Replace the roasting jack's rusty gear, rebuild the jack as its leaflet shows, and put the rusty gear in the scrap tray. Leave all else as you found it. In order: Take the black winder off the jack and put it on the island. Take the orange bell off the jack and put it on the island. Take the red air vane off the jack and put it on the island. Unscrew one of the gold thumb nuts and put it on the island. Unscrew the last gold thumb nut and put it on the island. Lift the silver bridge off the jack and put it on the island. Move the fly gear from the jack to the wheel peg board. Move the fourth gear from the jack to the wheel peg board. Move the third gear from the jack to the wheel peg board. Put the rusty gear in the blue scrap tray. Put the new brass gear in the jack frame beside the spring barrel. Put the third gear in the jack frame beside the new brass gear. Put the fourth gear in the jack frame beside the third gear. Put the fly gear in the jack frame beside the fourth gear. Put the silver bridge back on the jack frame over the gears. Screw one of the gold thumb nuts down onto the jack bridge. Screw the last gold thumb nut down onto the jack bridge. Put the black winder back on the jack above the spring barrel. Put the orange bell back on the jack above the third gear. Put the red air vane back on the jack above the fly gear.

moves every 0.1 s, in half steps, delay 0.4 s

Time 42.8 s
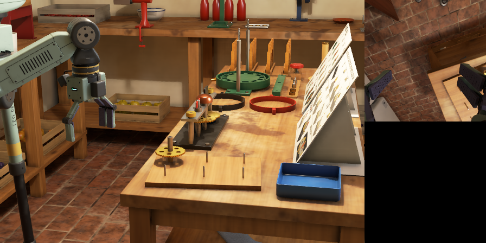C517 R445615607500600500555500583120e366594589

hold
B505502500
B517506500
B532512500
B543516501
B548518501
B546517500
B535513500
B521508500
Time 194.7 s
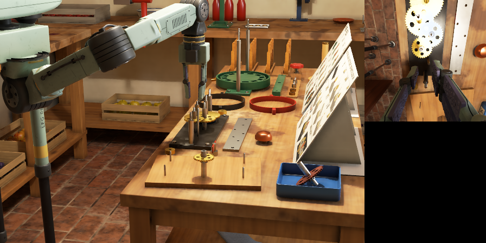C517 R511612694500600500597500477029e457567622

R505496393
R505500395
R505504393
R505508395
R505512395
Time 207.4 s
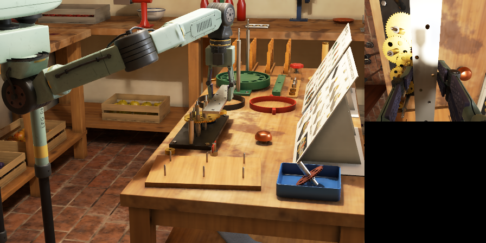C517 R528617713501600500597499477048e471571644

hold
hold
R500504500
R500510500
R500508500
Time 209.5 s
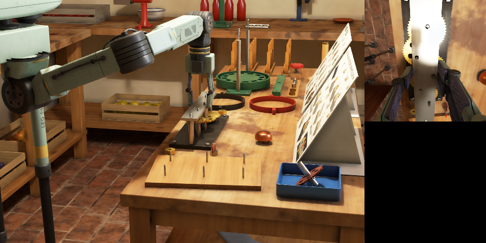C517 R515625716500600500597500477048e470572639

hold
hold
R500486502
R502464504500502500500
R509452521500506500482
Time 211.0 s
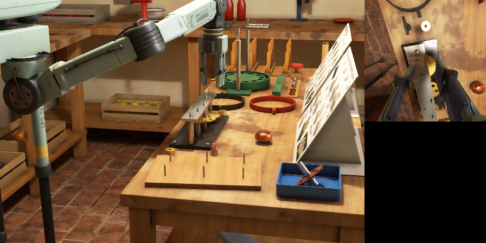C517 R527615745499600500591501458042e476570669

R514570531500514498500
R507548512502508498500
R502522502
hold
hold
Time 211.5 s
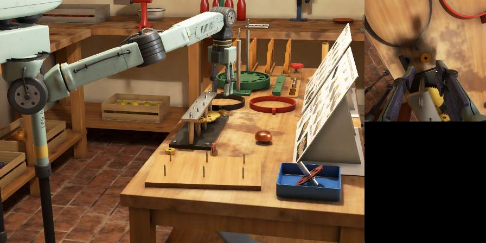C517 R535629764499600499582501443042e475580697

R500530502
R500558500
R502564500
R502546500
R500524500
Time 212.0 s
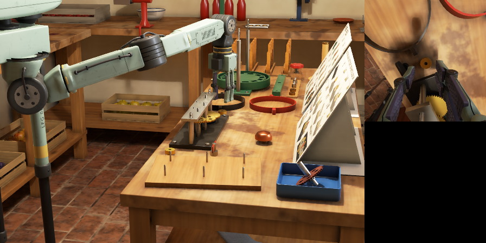C517 R536634765500600500581500441042e476583697

hold
R500500500
R500500500500500500460
R500500500500500500460
R500500500500500500460
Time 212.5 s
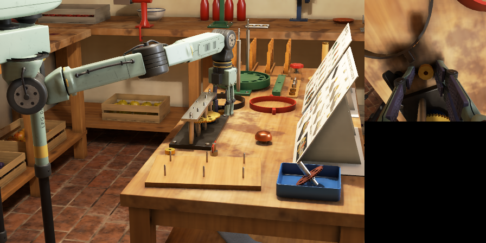C517 R536646765500600500581500441042e478589695

hold
hold
hold
hold
hold
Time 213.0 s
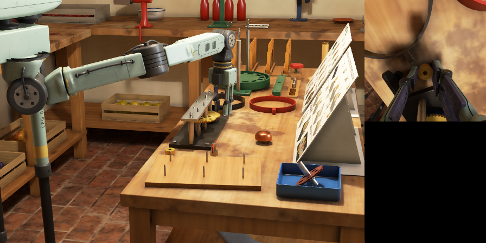C517 R536646765500600500581500441028e478589695

hold
hold
R500474500500498500500
R500452500500494500500
R498448500500482500500
R498462500500470500500
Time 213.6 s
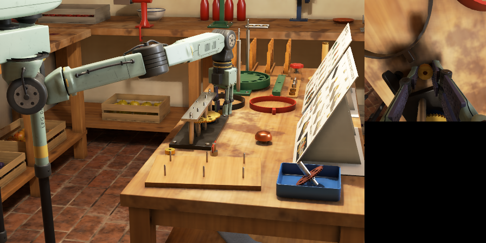C517 R536646765500600500581500441027e478589695

R498470498500464500500
R498470496500462500500
R496470494500464500500
R495470492500464500500
R495472492500464500500
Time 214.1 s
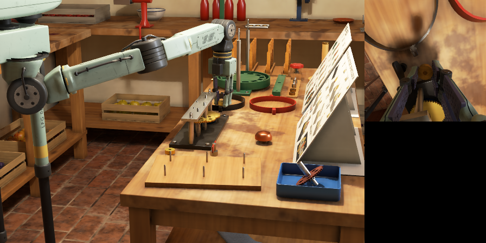C517 R535637765500600500588500452027e477585696

R493472492500464500500
R491474493498464500500
R491474491498464500500
R489474489500464500500
R489474487500464500500
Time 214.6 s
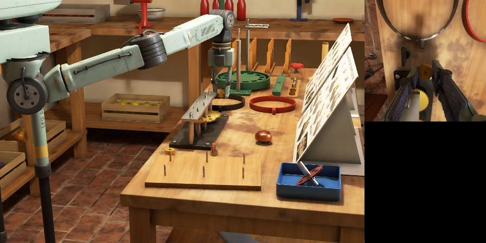C517 R535629763500600501599500485027e476581695

R487474487500464502500
R487476485500464502500
R487478485500464500500
R485480483500464500500
R485482481500464500500
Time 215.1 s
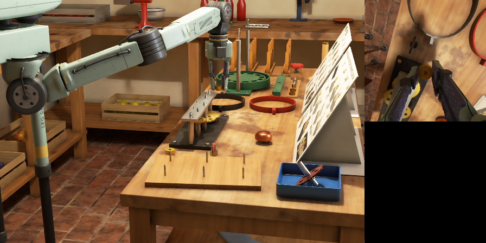C517 R532622761500600500598500519027e476577691

R483484481500464502500
R485488481500468502500
R485492483500470500500
R487500487500474500500
R491504489500480500500
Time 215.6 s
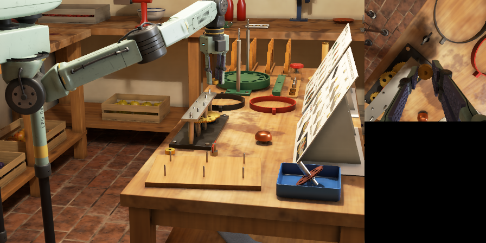C517 R528616756500600500586500551027e477574684

R493508492500482502500
R496510496500484502500
R498508498
R500504500
hold
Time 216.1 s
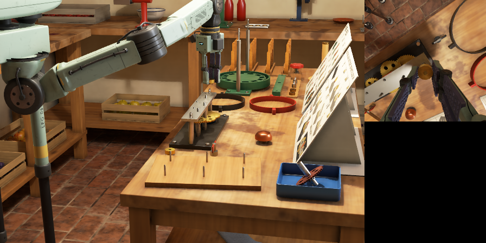C517 R524615752500600500570500571027e477573677

hold
R502510500500500498500
R504522500
R502528500
R500524500
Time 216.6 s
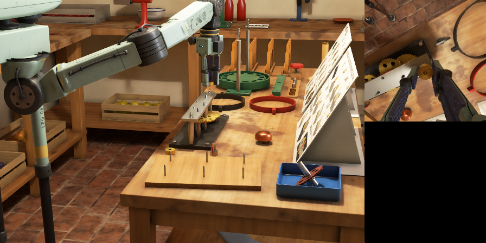C517 R524617752499600500565500576027e477574676

R500514500
hold
hold
R500502500500516500500
R500502500500536500500
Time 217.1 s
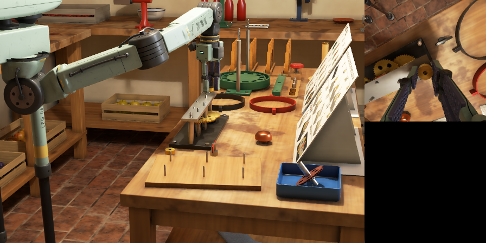C517 R524622751500600500565500576027e478577675

R500500500500566500500
R500500500500594500500
R500500500500606500500
R500500500500606500500
R500500500500606500500e492480501
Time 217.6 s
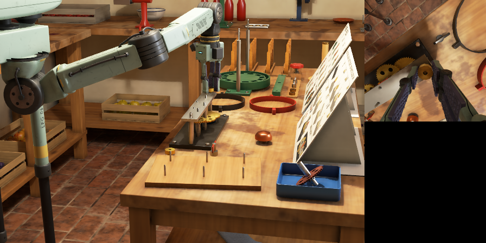C517 R524622751500600500578500563027e478576675

R500500500500610500500
R500500500500610500500
R500500500500610500500
R500500500500608500500e498496500
R500500500500610500500
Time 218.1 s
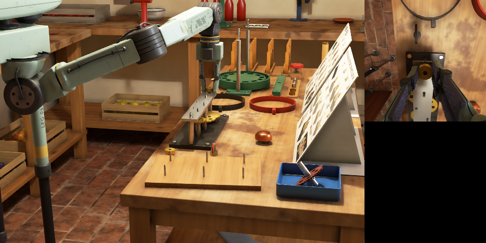C517 R524622751500600500596500471027e477573675

R500500500500608500500e500498500
R500500500500608500500
R500500500500608500500e504506502
R500500500500608500500
R500500500500608500500
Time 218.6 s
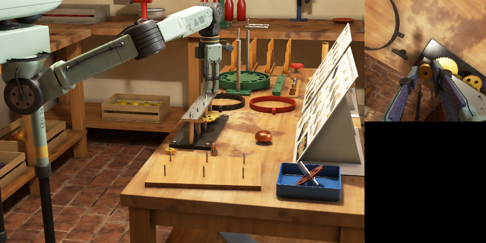C517 R524622752500600500525500403027e476570676

R500500500500608500500e502504500
R500500500500610500500
R500500500500610500500
R500500500500608500500
R500500500500600500500
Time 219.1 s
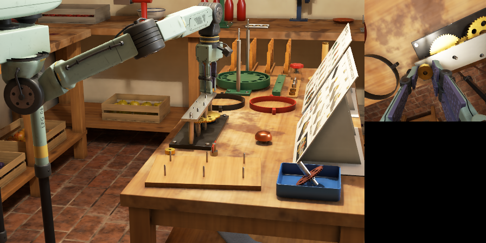C517 R524622752500600500432500427027e475569676

R500500500500562500500
R500500498500522500500
hold
hold
R500500500500500500514
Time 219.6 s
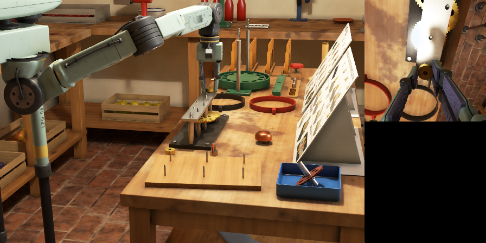C517 R524622752500600500401500514027e475567676

R500500500500500500510
hold
hold
R500500500500492500500
R500500500500454500500
R500500500500414500500
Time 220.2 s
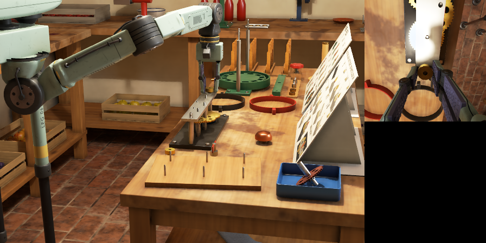C517 R524622752500600500402500518032e474567676

R500500500500394500500
R500500500500390500500
R500500500500388500500
R500500500500390500500
R500500500500390500500
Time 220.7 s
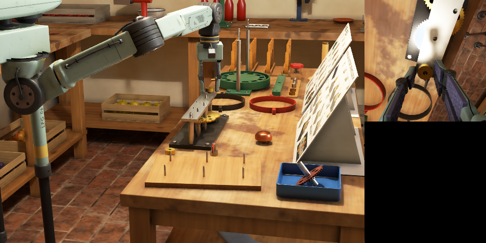C517 R524622752500600500401500486037e475568676

R500500500500390500500
R500502500500392500500
R500500500500388500500
R500500500500388500500
R500500500500390500500
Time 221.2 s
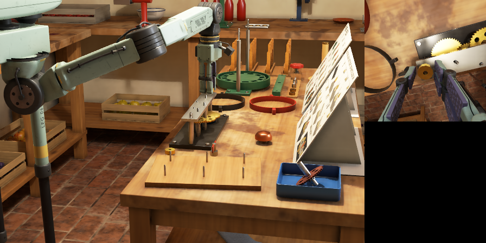C517 R524622752500600500462500408037e477573675

R500500500500390500500
R500500500500390500500
R500502500500388500500
R500500500500390500500
R500500500500390500500
